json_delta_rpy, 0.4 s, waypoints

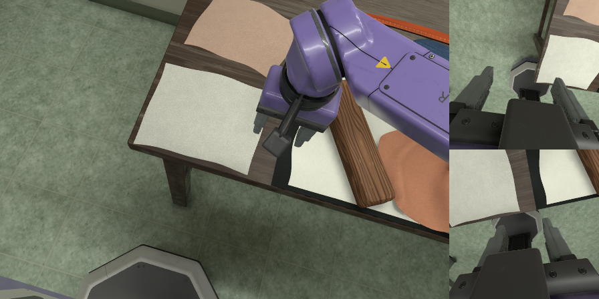R 442 -158 168, -1 -1 -100, -3 -100 1, 57. L 557 179 244, 0 0 -100, 0 -100 0, 94. Camera 198 -89 646, 36 1 -93, 27 -96 9

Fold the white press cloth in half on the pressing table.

{"right": {"position": {"x": 29.7, "y": 31.0, "z": -96.8}, "rotation": {"roll": 0.4, "pitch": -0.7, "yaw": -2.5}}, "left": {"position": {"x": -0.6, "y": 80.9, "z": -0.3}, "rotation": {"roll": 0.1, "pitch": 0.1, "yaw": 0.0}}}
